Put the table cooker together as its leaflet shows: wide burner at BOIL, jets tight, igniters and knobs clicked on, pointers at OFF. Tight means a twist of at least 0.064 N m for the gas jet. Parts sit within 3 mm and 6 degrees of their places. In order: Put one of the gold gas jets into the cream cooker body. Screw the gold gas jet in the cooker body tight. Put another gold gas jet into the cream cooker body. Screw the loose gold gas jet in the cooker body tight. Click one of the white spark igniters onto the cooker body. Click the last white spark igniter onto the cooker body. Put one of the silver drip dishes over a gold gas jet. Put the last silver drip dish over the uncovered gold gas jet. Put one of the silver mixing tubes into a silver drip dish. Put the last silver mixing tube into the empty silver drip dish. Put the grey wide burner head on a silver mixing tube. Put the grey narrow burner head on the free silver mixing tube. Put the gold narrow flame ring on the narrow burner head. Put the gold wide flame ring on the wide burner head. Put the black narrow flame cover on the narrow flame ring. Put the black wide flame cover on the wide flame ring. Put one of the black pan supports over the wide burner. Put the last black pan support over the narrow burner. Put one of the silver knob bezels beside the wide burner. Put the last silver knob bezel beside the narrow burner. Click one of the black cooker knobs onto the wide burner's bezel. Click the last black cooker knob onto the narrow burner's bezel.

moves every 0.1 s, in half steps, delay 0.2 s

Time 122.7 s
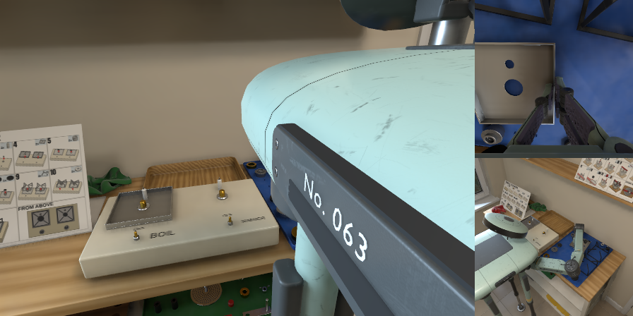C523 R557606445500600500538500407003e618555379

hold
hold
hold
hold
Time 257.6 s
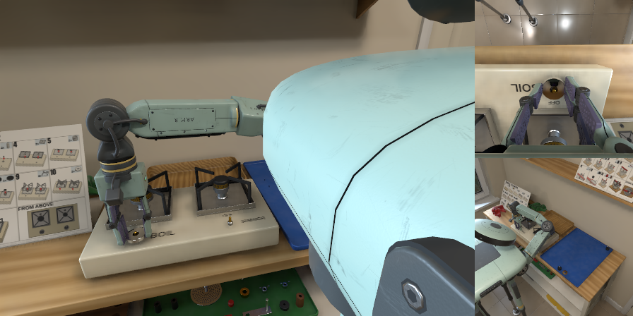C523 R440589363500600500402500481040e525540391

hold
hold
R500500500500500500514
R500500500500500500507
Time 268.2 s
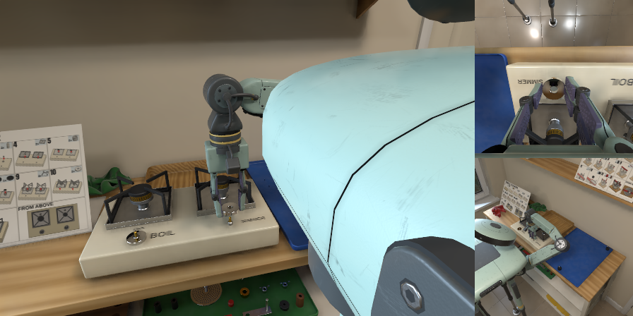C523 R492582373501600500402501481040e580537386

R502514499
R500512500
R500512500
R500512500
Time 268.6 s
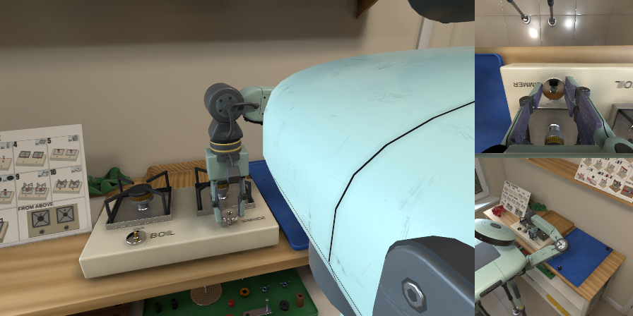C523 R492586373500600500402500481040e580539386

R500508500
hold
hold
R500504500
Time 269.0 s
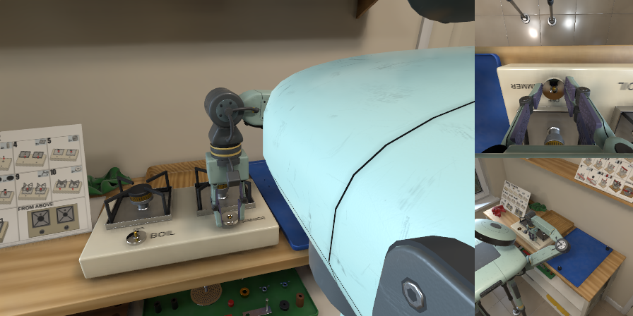C523 R492588373500600500402500481040e580539387

R502508499
R502510499
R500510500
R500510500
R500508500
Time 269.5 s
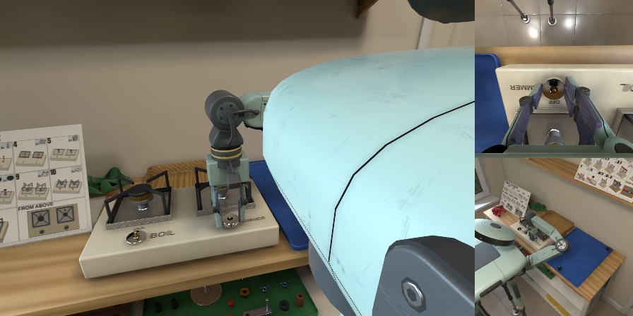C523 R492589373500600500402500481040e580540387

R500504500
hold
hold
R500500500500500500514
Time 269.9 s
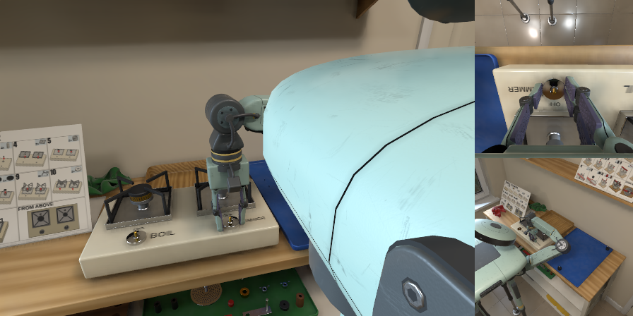C523 R492591373500600500402500481040e580541387

R500500500500500500507
hold
hold
R500496500
R500492500
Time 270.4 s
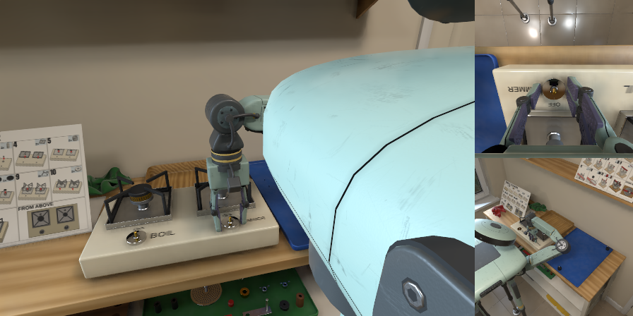C523 R492591373500600500402500481048e580541387

R500488500
R500486500
R500488500
R500494500
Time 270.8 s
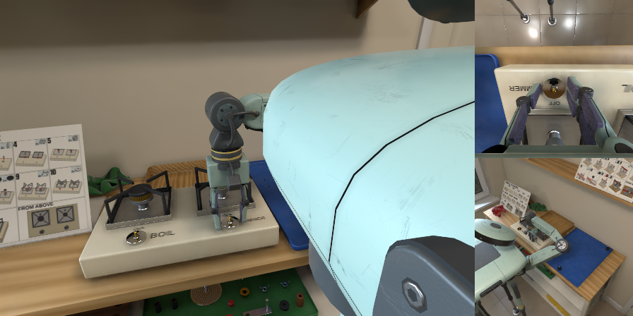C523 R492589373500600500402500481048e580540387

hold
hold
R500488500
R502474499500500500474
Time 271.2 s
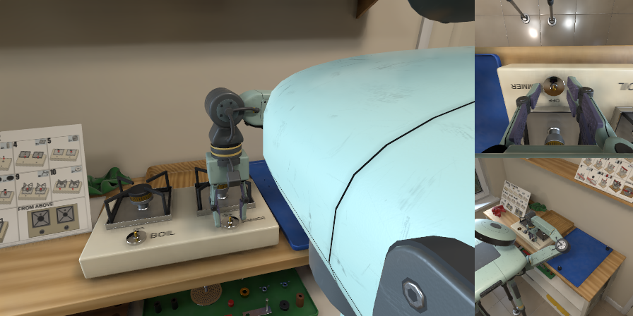C523 R492588373500600500402500481048e580540387

R507458500500504500500
R517454503500512500500
R535468505500522500500
R551490507500530500500
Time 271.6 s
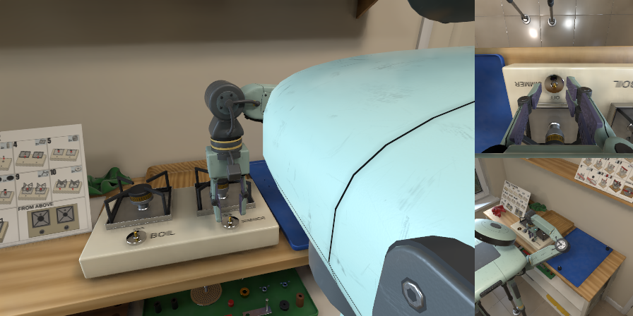C523 R492583373500600500402500482041e580538386

R559500508499534498500
R561500507499536498500e563498457
R559500506500536500500e561498454
R561500507500538500500e561500454
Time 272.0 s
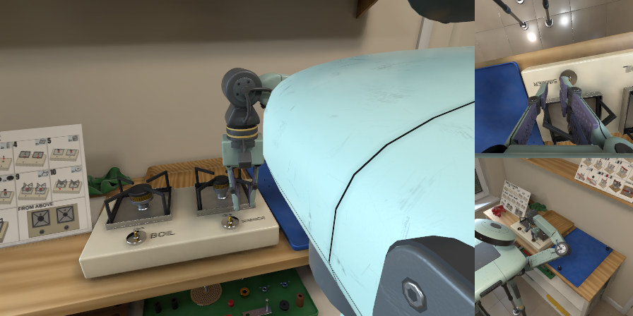C523 R502579374500600500400500502022e590537380

R559500508500536500500
R559502508499536498500
R561502507499536498500
R558500507499536498500
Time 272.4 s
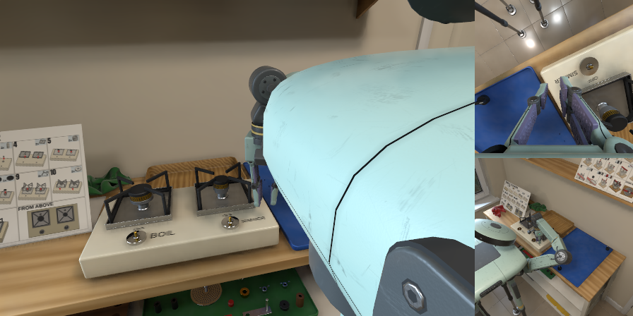C523 R514579376499600500404499529022e603537370

R559500506500536500500
R558500507500536500500
R559500508500536500500e540504441
R559500508499536498500
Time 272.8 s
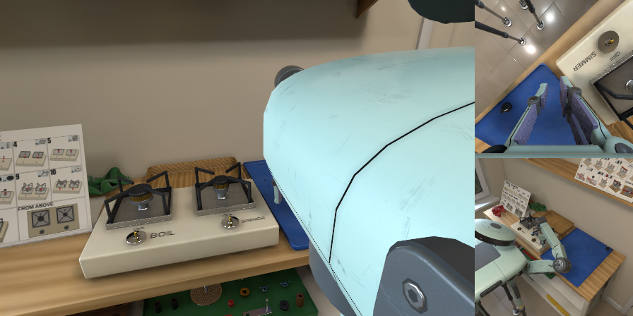C523 R527579377500600500415500553022e613539360

R558498507499534498500
R558498507499536498500
R561500507502536499500
R558500507502536499500
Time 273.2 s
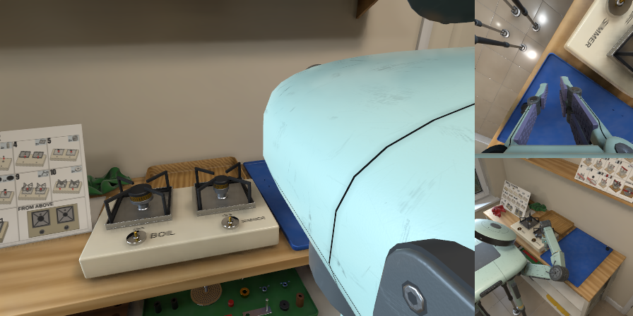C523 R539579379499600500432500573022e621541348

R558500507500536500500
R559500508499536498500
R559500506499536498500e515500444
R558500507500536500500e512498443
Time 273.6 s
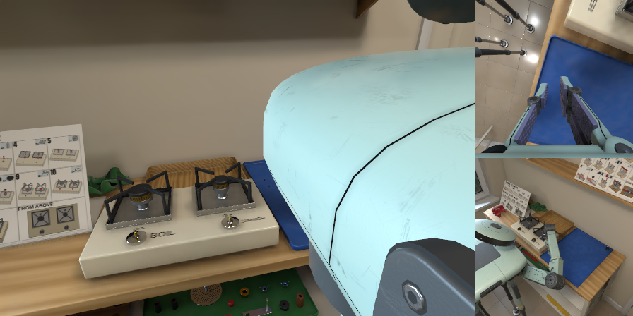C523 R552579380499600500454500589022e627543337

R558500507502536499500
R559500508502536499500
R559500508499536498500
R556504508499534498500
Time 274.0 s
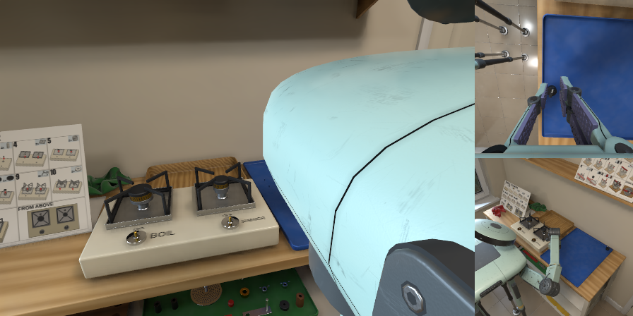C523 R564579382500600500478500598022e630543325

R543530507500526500500
R528560503500518500500
R513574501
R503572501
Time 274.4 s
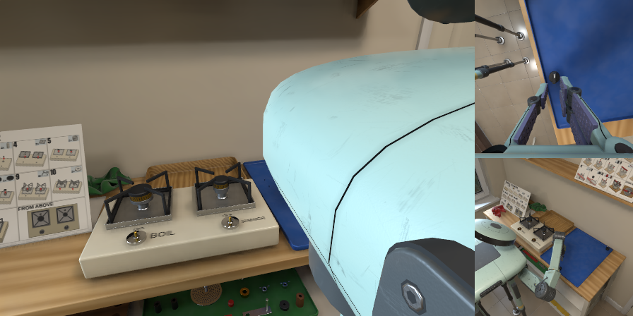C523 R575581383500600500502500600022e632545317

R500556500502500499500
R500538500
R500518500
hold
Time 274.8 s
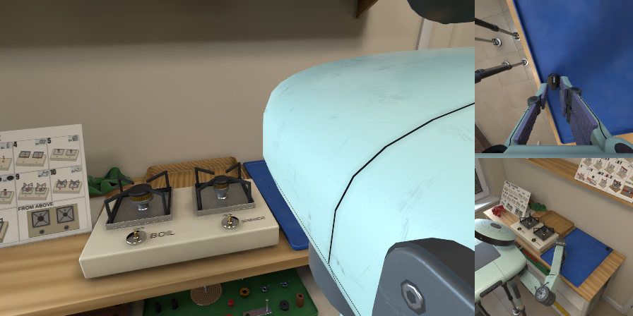C523 R577596383500600500506500600022e634552316

R500500500
hold
R500502500500500500503
R502506499
R502512499500500500495e501500494
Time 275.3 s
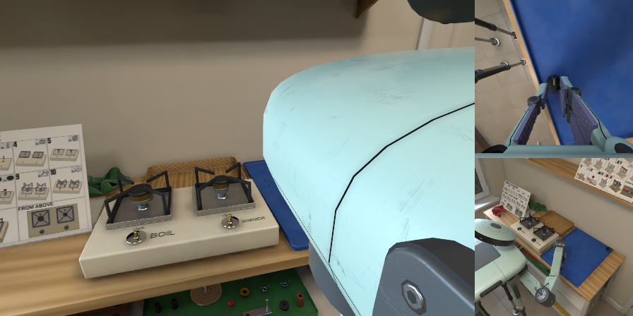C523 R577598383500600500506500600022e635553315

R502514499
R500516500
R500516500
R500514500
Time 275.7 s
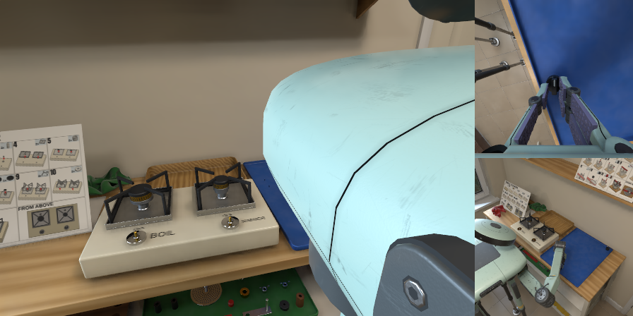C523 R577601383500600500506500600017e635554315

R500508500
hold
hold
R500500500500500500483
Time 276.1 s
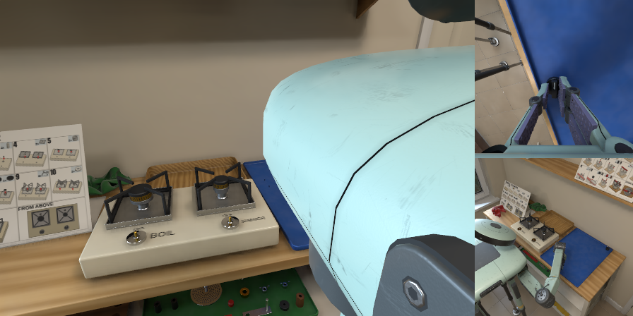C523 R577603383500600500506500600017e635555315

hold
hold
hold
hold
hold
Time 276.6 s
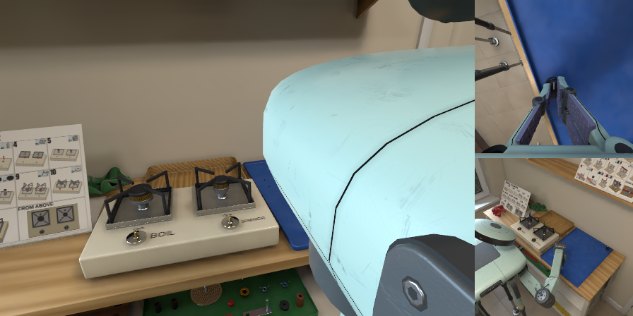C523 R577603383500600500506500600010e635555315

hold
hold
hold
hold
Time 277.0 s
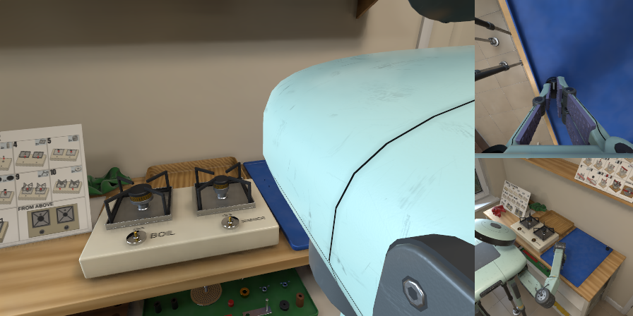C523 R577603383500600500506500600009e635555315

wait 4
R500486500
R500470500
R500448500
R500430500
R500410500
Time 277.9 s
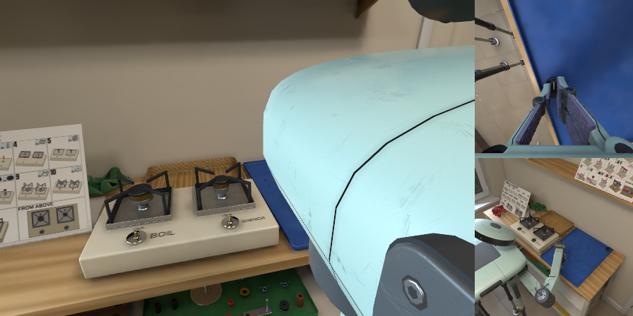C523 R577600383500600500506500600009e635554315

R494404499
R469422494498508501500
R441450492500518500500e478452527
R414476488500524500500e479466548
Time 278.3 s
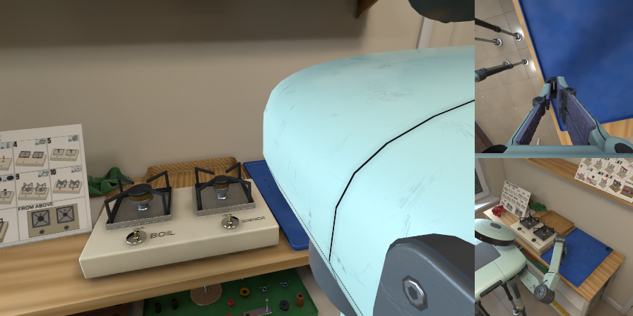C523 R577582383500600501506499600009e632546316

R401494485498528501500e484490576
R395500484498528501500e481500593
R393500485500530500500e472494597
R393500485500530500500e463482591
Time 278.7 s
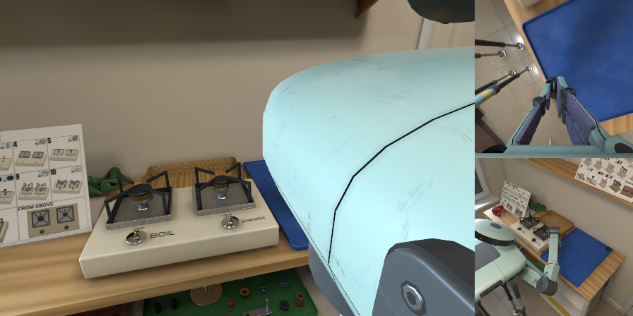C523 R561576381500600500522500598009e628539325

R395500484499530503500e453478588
R393502485499530503500e445478590
R393502485499530503500e437488599
R393500485501530502500e425498607
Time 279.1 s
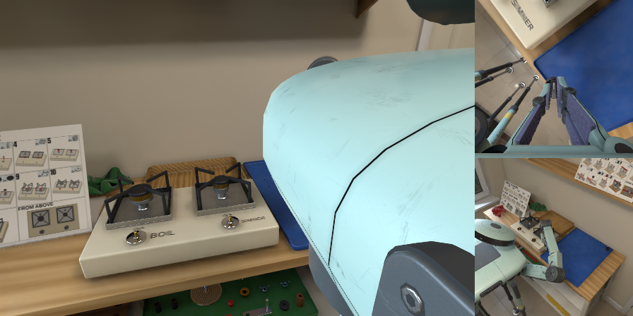C523 R539575377501600500542500591009e620535345

R392500484501530502500e413506607
R395500484501528502500e405510599
R395502484499528503500e398514591
R393500485499530503500e391504579
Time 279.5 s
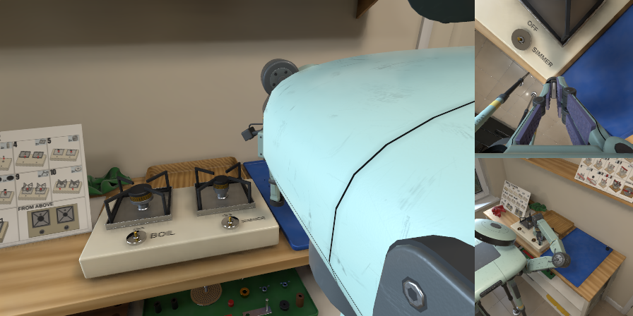C523 R516576374501600500561499579009e604533366

R393498485501530502500e386504568
R392498487501530502500e381512559
R394502487501530502500e389504539
R396502486499530503500e389502529
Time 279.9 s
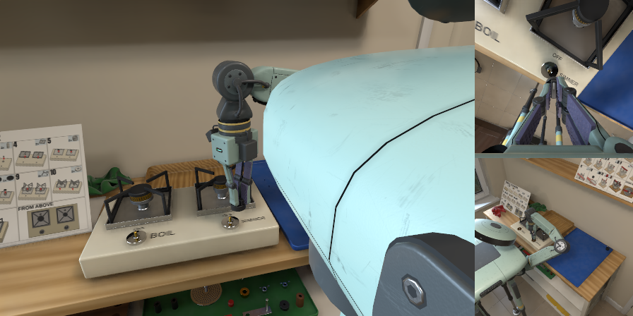C523 R494575371501600500576499565009e581534384

R396500486501530502500e393498520
R394500487501530502500e386510517
R397502488501528502500e394504504
R396502489499528503500e395508499
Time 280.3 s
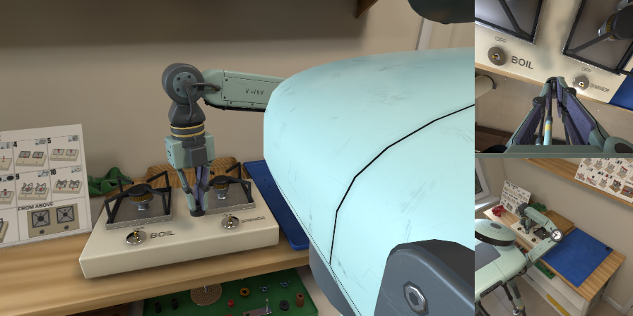C523 R472575367501600500588499547009e556534390

R398502489501528502500e397514495
R411510490501524502500e414512491
R431520491501520502500e440506490
R462526497
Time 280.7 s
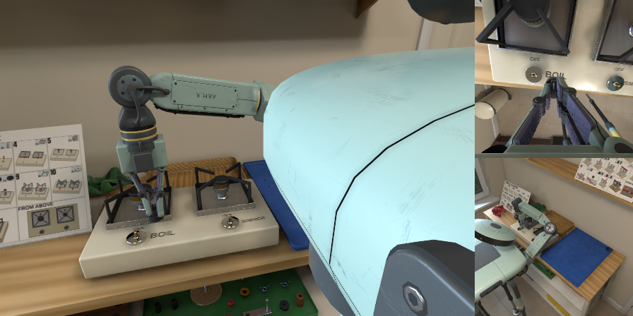C523 R450576364501600500596499527009e533536391

R487530502
R501522504
hold
R500500500
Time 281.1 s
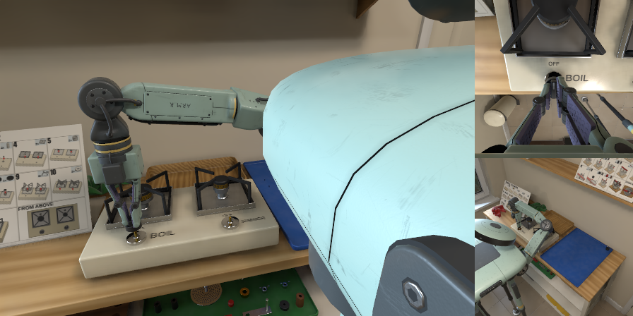C523 R440581363501600500598499519009e524538390

hold
hold
R500502500
R499504498
R499508498
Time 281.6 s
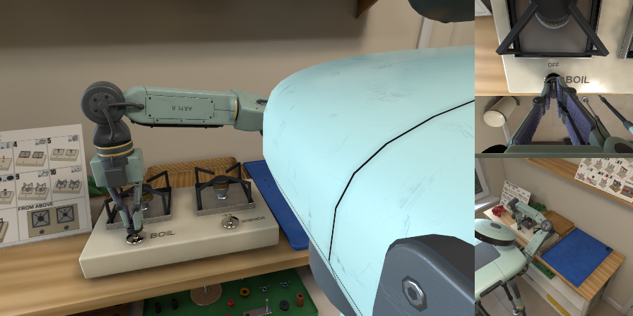C523 R440582363500600500598500519009e524539390

R499508498
R500508500
R500506500
R500504500
